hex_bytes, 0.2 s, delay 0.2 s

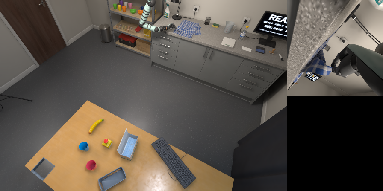R 503 1305 2270, 92 -6 -39, 39 0 92, 0, tips 12 42 124, 21 53 125, 5 45 62, -12 43 56, -28 41 51. Base. Camera 1442, 0 80 59, 100 0 0

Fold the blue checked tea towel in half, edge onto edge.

88E81F7AF7BB8A37FFFFF800800800800800800800800800800800800800800800800800800
